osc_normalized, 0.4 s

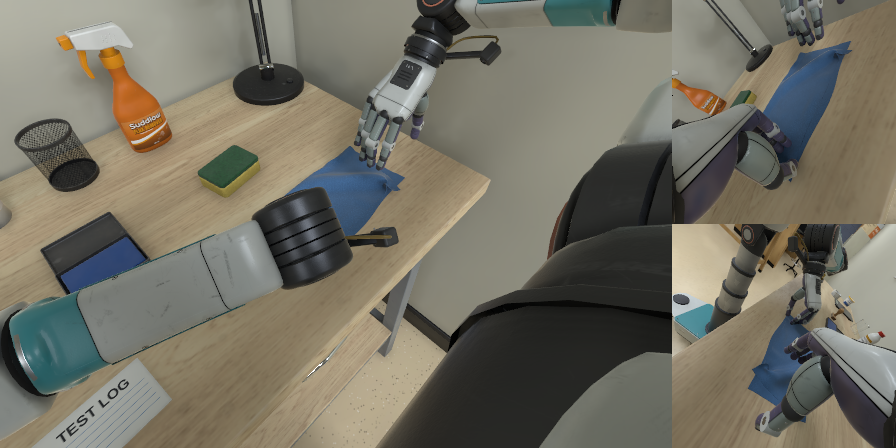R 353 -474 70, 0 1 -100, -4 100 1, 93, tips 16 -8 122, 21 101 120, 4 102 123, -13 103 120, -28 100 99. L 327 -235 16, 0 0 -100, -87 49 0, 19, tips 16 -31 122, 21 -65 123, 4 -65 123, -13 -66 120, -28 -68 107. Camera 92 -55 457, 44 -45 -78, -72 -69 0

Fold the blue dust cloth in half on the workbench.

[0.000, 0.000, 0.000, 0.000, 0.000, 0.000, -1.00, 0.000, 0.000, 0.000, 0.000, 0.000, 0.000, 0.000, 0.000, 0.000, 0.000, 0.000, 0.000, 0.000, 0.000, 0.000, 0.043, 0.196, 0.001, 0.008, 0.004, -0.126, 0.51, -0.004, 0.007, 0.008, 0.000, 0.000, 0.000, -0.006, 0.001, 0.006, 0.000, 0.000, 0.000, 0.000, 0.000, 0.000]
